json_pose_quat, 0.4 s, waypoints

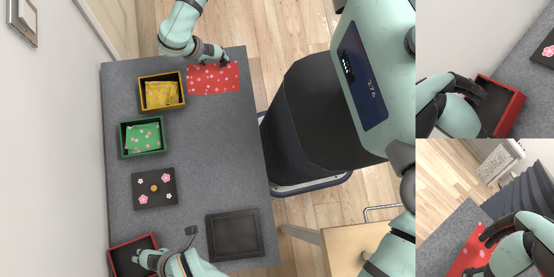R 345 -245 32, 0 1 -100, -99 16 0, 41, tips 13 12 105, 18 66 106, 3 66 106. L 606 248 72, 0 0 -100, -98 22 0, 63, tips 13 -1 104, 17 -76 105, 4 -77 105. Base. Camera 440 169 918, -3 -21 -98, -97 23 -2
{"right": {"position": [0.345, -0.245, 0.032], "rotation": [0.001, -0.648, 0.762, 0.004], "gripper": 0.041, "thumb": [0.013, 0.012, 0.105], "index": [0.018, 0.066, 0.106], "middle": [0.003, 0.066, 0.106]}, "left": {"position": [0.606, 0.248, 0.072], "rotation": [0.002, -0.625, 0.781, 0.000], "gripper": 0.063, "thumb": [0.013, -0.001, 0.104], "index": [0.017, -0.076, 0.105], "middle": [0.004, -0.077, 0.105]}, "base": [0.000, 0.000, 0.000]}

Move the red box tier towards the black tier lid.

{"right": {"index": [0.018, 0.067, 0.106]}, "left": {"position": [0.611, 0.249, 0.071], "rotation": [0.000, -0.714, 0.700, 0.001], "gripper": 0.049, "thumb": [0.013, -0.009, 0.104], "index": [0.017, -0.069, 0.105], "middle": [0.004, -0.069, 0.105]}}
